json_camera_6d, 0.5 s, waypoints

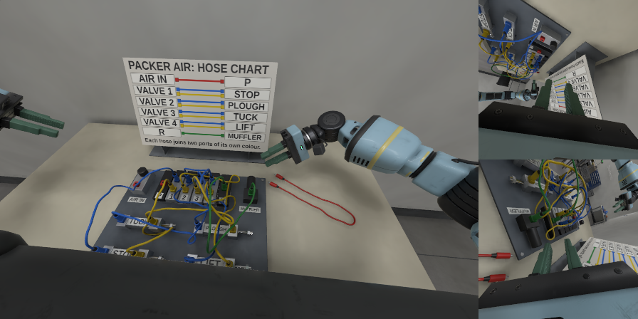R 88 0 512, -87 46 19, -48 -67 -57, 25. L -486 -82 422, 72 29 63, -25 -74 62, 26. Base. Head 5 50. Camera 522, 0 -64 -76
{"right": {"position": [0.088, 0.000, 0.512], "rotation": [0.132, 0.588, -0.798, -0.477, -0.668, -0.571], "gripper": 0.025}, "left": {"position": [-0.486, -0.082, 0.422], "rotation": [-0.646, 0.607, 0.462, -0.252, -0.741, 0.622], "gripper": 0.026}, "base": [0.000, 0.000, 0.000], "head": [0.094, 0.870]}

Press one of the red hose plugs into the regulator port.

{"right": {"position": [0.101, 0.001, 0.519], "rotation": [-0.113, 0.391, -0.914, -0.442, -0.843, -0.306], "gripper": 0.025}, "left": {"position": [-0.486, -0.082, 0.422], "rotation": [-0.647, 0.607, 0.462, -0.252, -0.742, 0.622], "gripper": 0.026}, "base": [0.000, 0.000, 0.000], "head": [0.094, 0.870]}
